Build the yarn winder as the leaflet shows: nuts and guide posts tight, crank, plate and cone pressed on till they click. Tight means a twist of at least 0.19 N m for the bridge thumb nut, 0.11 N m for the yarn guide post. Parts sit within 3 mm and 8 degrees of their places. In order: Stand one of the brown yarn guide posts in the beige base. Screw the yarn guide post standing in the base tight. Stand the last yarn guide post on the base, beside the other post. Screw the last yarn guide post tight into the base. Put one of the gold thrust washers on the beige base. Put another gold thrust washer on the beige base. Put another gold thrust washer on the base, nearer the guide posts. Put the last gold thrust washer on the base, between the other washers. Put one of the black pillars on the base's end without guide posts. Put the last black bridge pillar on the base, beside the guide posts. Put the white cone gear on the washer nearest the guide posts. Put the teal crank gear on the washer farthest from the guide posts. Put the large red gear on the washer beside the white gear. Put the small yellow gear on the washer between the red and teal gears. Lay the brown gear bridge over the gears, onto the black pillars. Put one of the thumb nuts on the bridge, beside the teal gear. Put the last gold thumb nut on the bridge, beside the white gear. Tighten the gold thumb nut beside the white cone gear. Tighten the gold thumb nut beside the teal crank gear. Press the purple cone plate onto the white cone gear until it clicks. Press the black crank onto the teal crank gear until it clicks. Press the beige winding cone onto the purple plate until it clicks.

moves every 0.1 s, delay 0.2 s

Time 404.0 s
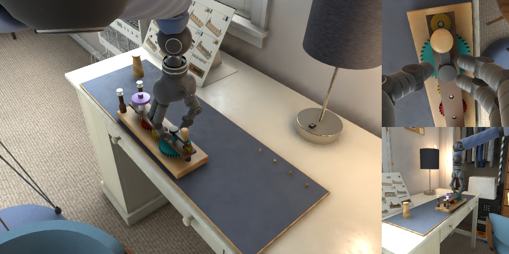C541 R489644412496600501411497455031t500473677i515526678m485526678e474512316

R494473513t500492500i500509500m500508500e499485505
R489473525i500508500m500508500
R484479540
R481489549500499499500
R479495552e513496548
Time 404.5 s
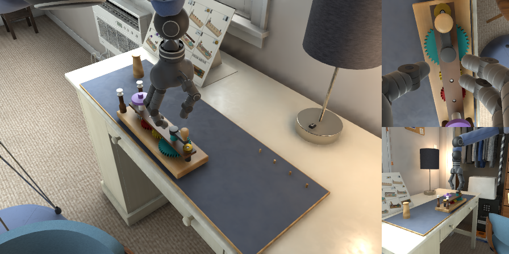C541 R487634418496600501411497455044t500466677i515533678m485532678e474506319

R479498552e511495550
R479499552500499500500e510497550
R479499551e509502549
R479499551500499499500e507502550
R480500552e505502550
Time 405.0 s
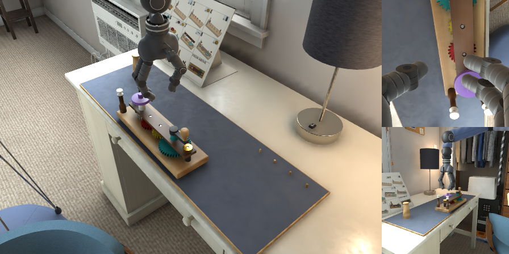C541 R476632448497600500411497454048t500464677i515535678m485535678e481502352

R479500552501499499500e502501551
R479500552
R479500551501499499500
R480500551
R479499552500499499500e494503552
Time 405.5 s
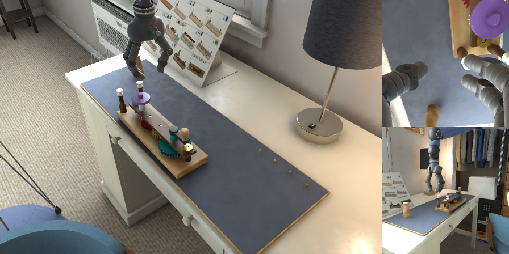C541 R465633475498600500412499453048t500464677i515535678m485535678e482503381

R479499553e491502553
R479499553501499499500e489503551
R479500551
R482503547
R485508540
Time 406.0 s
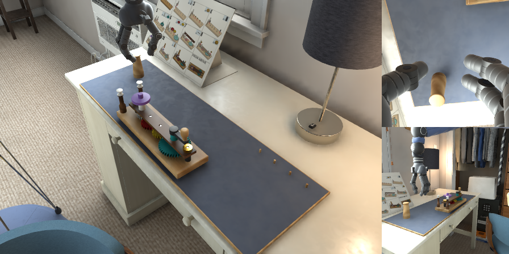C541 R456633501499600500413499451048t500464677i515535678m485535678e478503404

R489514527
R494515515501499499500
R497510505
hold
hold
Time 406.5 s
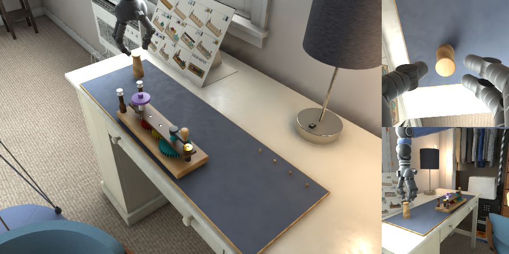C541 R449639519500600500413500451048t500464677i515535678m485535678e473510423

hold
R498511502
R498524503e499516510
R498530503
R498527502
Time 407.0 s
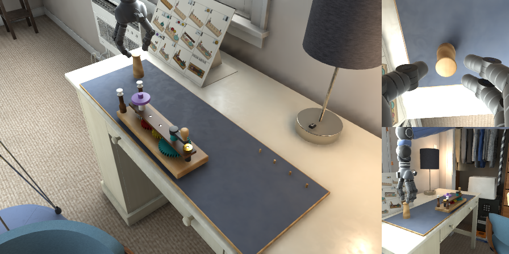C541 R449643520500600501413500450048t500464677i515535678m485535678e473513424

R498520500
R499513500
R499507500
R499503500
hold
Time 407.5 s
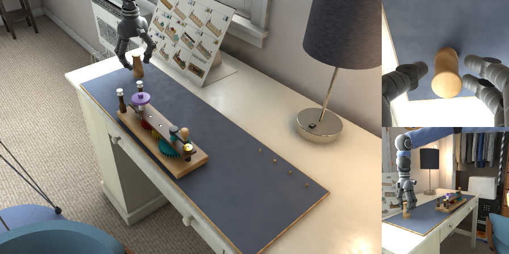C541 R449654520500600501413500451048t500464677i515535678m485535678e473519426

hold
Rt500505500i500496500m500495500
Ri500495500
Rt500505500i500495500m500495500
Rt500505500i500495500m500495500
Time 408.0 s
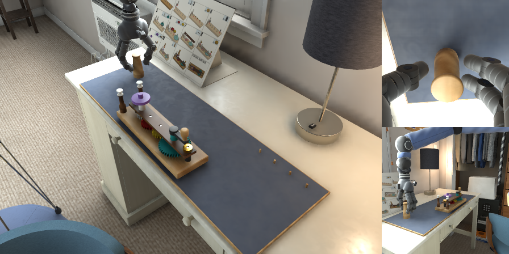C541 R449655520500600501413500451041t500468677i515532678m485531678e474520426

Rt500505500i500495500m500495500
Rt500505500i500495500m500495500
Rt500505500i500495500m500495500
Rt500501500i500495500m500495500
Ri500499500m500499500
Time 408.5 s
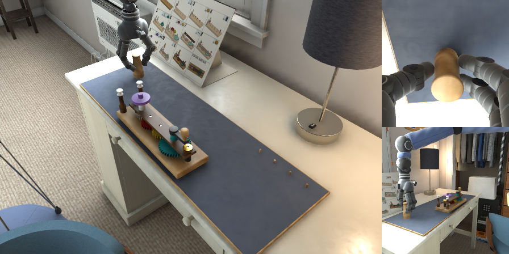C541 R449655520500600501413500451029t500474677i515525678m485525678e474520426

R498496501t500507497i500495498m500495498
R498492501t500515495i500491497m500490497
R499485501t500520493i500487496m500486495
R499481500t500518493
R499486500i500486495m500486495
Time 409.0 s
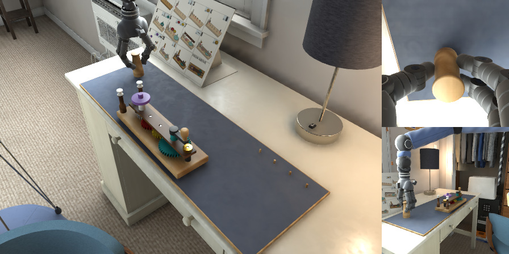C541 R449653520500600501413500450025t500476676i515523678m485524678e473519426

Rt500517494
hold
hold
hold
hold
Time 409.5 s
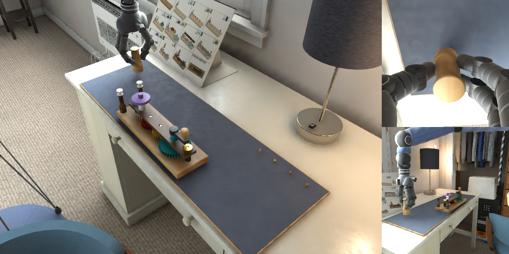C541 R449649520500600501413500450024t500477676i515523678m485523678e473516425

R499487498
R500476494e500484492
R502467483e503477481
R504466472500499501500e507478469
R507468462500498501500e509480461
R508474455500497501500e510483454
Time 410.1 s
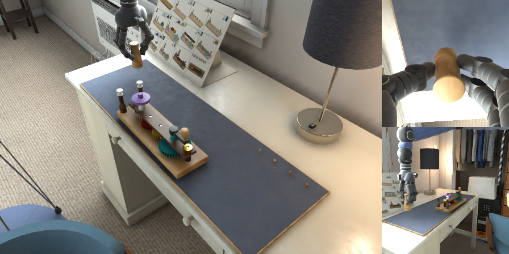C541 R450641517500600501413501451024t500476676i515523678m485523678e474510420

R508479451500497501500e510486450
R508483449499497502500e509490448
R509485448499497502500e507491446
R509486448500497502500e505492444
R509486447500497501500
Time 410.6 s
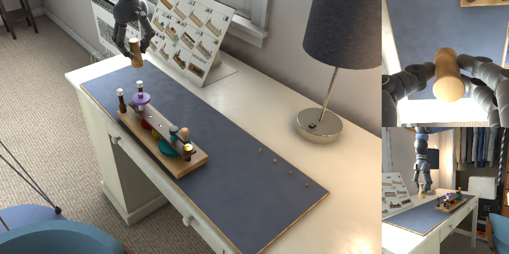C541 R455627490498600502416500446024t500477676i515523678m485523678e480499388

R509487447499496501500
R509487449499497501500
R508487450499497501500e496496445
R507490455499498501500e495497450
R506495462499499501500e495500459
